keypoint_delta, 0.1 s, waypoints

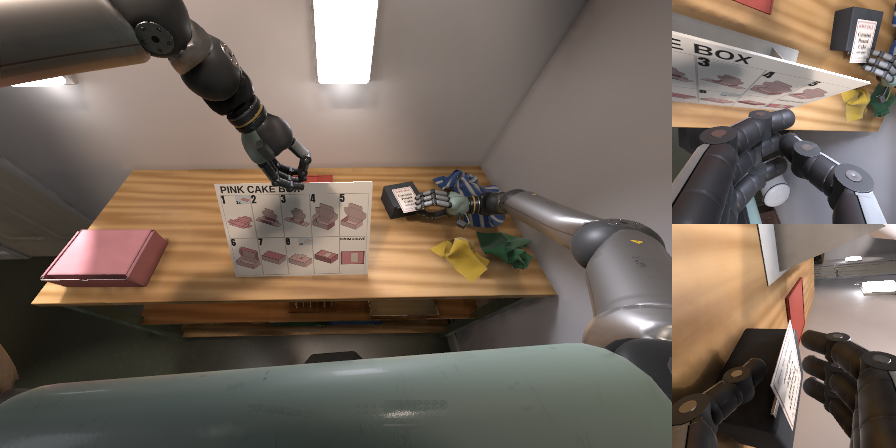R 294 602 505, -95 26 15, -26 -97 4, 29, tips 0 -24 145, 23 23 146, 0 23 146, -23 23 146. L -81 338 372, 40 91 8, 90 -41 17, 0, tips 0 4 144, 23 -1 145, 0 -9 147, -23 -3 145. Base. Head -4 54. Camera 1502, 0 81 59, 100 0 0

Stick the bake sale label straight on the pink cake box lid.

R500499500499496501502507500t500503501i500500500m500496500r500499500 L500500499503498502495502500t500494497i500499500m500507497r500499500 B500500500 E504499
